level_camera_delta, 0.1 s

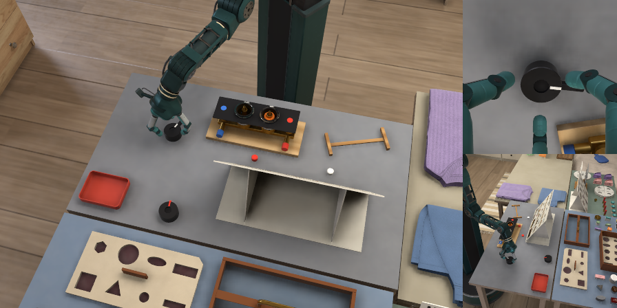R -233 1268 890, 0 100 1, 84 0 55, 68, tips 0 -42 152, 37 21 152, -37 21 152. Base. Camera 1321, -3 85 53, 100 3 0

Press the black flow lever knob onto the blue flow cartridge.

R500505501500500500501t500500500i500500500m500500500 B500500500
